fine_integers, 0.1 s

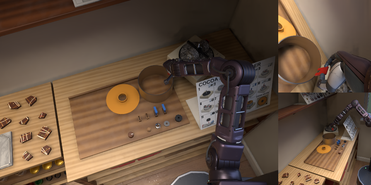R 231 -631 197, -18 -11 -98, 54 -84 0, 11, tips 15 23 90, 14 55 92, 5 38 53, -9 35 47, -18 35 43. Base. Camera 303 -4 1156, 8 -47 -88, -100 -3 -7
23069,-63120,19697,29414,8621,-3135,1094,1478,2270,9044,1450,5456,9170,547,3792,5273,-867,3524,4721,-1820,3497,4287,0,0,0

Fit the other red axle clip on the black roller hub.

19631,-68130,19651,29012,9463,-3099,0,1508,2836,8808,1552,4812,8910,547,3794,5265,-885,3542,4705,-1786,3498,4277,-14,-3,1
